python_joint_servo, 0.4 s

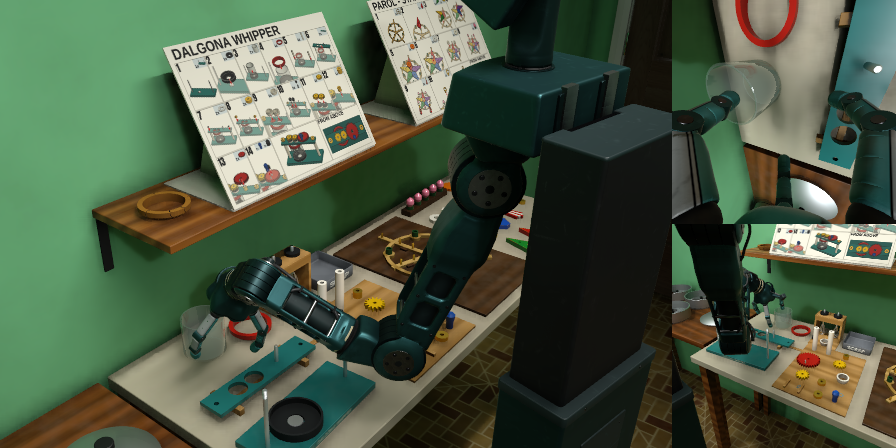R joints -46 14 110 -46 -83 -125, 475 244 887, 37 6 -93, -89 32 -33, 114, tips 0 -65 152, 56 33 153, -57 33 153. Torso joints 649. Base. Camera -525 797 1698, 68 -57 -45, -64 -77 0
arm.servo_j([-0.795, 0.243, 1.924, -0.808, -1.448, -2.178])
arm.gripper.move(0.114)
arm.move_thumb(0.000, -0.065, 0.152)
arm.move_index(0.056, 0.033, 0.153)
arm.move_middle(-0.057, 0.033, 0.153)
torso.move(0.649)
base.move(0.000, 0.000, 0.000)

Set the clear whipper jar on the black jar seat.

arm.servo_j([-0.744, 0.304, 1.826, -0.796, -1.410, -2.151])
arm.move_index(0.056, 0.032, 0.153)
arm.move_middle(-0.056, 0.033, 0.153)
